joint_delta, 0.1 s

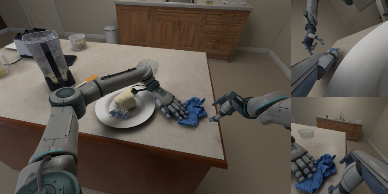R joints 146 -9 17 94 -125 21 138, 595 69 979, -10 46 -88, 98 21 -1, 45, tips 15 4 122, 16 91 122, 6 36 87, -9 32 79, -18 32 71. L joints 81 59 92 72 -13 -94 -63, 549 248 877, -1 -24 -97, 8 97 -24, 27, tips 56 -104 74, 27 -141 91, 5 -149 97, -18 -142 92, -39 -121 81. Torso joints 757. Camera 117 49 1419, 59 44 -68, 59 -81 0

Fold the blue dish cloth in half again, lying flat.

R489520514511529467493487t499509500i499489501m500500501r500500500l501500500 L499501500501499501498501t500500500i500500500m500501501r500500500l500500501
